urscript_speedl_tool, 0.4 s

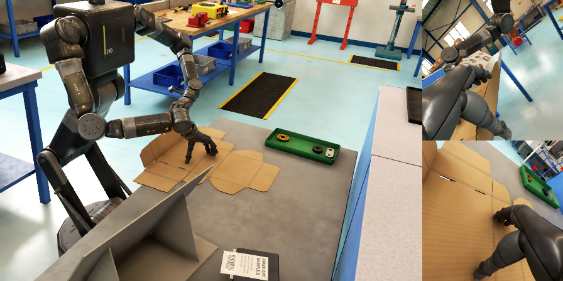R 8 762 1326, 4 100 1, 72 -4 69, 96, tips 15 -13 123, 21 105 124, 4 107 125, -13 107 122, -28 104 102. L -113 715 1509, -20 83 -52, 28 56 78, 96, tips 15 12 123, 21 -106 124, 4 -106 125, -13 -107 121, -27 -101 104. Base. Camera 776, 4 46 89, 100 -8 0

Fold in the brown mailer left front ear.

speedl(in_tool([0.001, 0.000, 0.000, 0.00, 0.00, 0.00]), a=5) # right
rq_move(19) # right
set_thumb([0.000, 0.000, 0.000]) # right
set_index([0.000, 0.000, 0.000]) # right
set_middle([0.000, 0.000, 0.000]) # right
set_ring([0.000, 0.000, 0.000]) # right
set_little([0.000, 0.000, 0.000]) # right
speedl(in_tool([-0.003, 0.009, 0.004, 0.11, 0.00, -0.02]), a=5) # left
rq_move(0) # left
set_thumb([0.000, 0.000, 0.000]) # left
set_index([0.000, 0.000, 0.000]) # left
set_middle([0.000, 0.000, 0.000]) # left
set_ring([0.000, 0.000, 0.000]) # left
set_little([0.000, 0.000, 0.000]) # left
set_base([0.000, 0.000, 0.000])
